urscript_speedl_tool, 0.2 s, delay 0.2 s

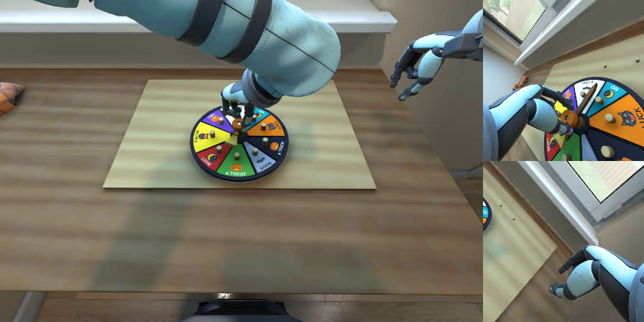R 291 232 310, -1 100 0, 0 0 100, 14, tips 13 21 105, 13 58 106, 5 37 62. L -5 302 294, 0 100 0, 81 0 -58, 8, tips 3 -23 106, 25 -50 105, 6 -37 60. Base. Head 0 35. Camera 1155, 0 84 54, 100 0 0

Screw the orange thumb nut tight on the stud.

speedl(in_tool([0.002, 0.000, -0.001, 0.00, 0.00, 0.00]), a=5) # right
rq_move(212) # right
set_thumb([0.000, 0.000, 0.000]) # right
set_index([0.000, 0.000, 0.000]) # right
set_middle([0.000, 0.000, 0.000]) # right
speedl(in_tool([-0.001, -0.001, 0.000, 0.00, 0.00, 0.00]), a=5) # left
rq_move(221) # left
set_thumb([-0.009, 0.029, 0.000]) # left
set_index([0.005, -0.020, -0.001]) # left
set_middle([0.000, 0.000, 0.000]) # left
set_base([0.000, 0.000, 0.00])
set_head([0.00, 0.00])
